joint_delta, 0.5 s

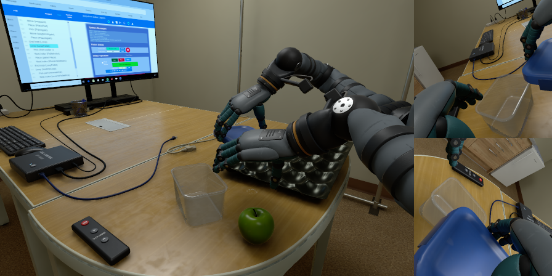R joints -13 107 39 123 89 -74 26, 400 -290 919, 6 -25 -97, 97 24 0, 96, tips 15 -19 120, 21 113 121, 4 111 124, -12 109 121, -28 102 104. L joints 91 24 -74 115 56 -67 71, 432 -102 902, 10 -39 -92, -85 44 -28, 96, tips 15 7 124, 21 -104 124, 4 -105 125, -13 -106 121, -28 -104 102. Torso joints 531. Camera 564 331 1132, -10 -94 -33, -99 11 0

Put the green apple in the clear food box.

R499501500499500501500500t496518504i500488504m500489502r501489503l500502499 L577450440546509424429500t500504499i500499501m499499500r500499501l501502501
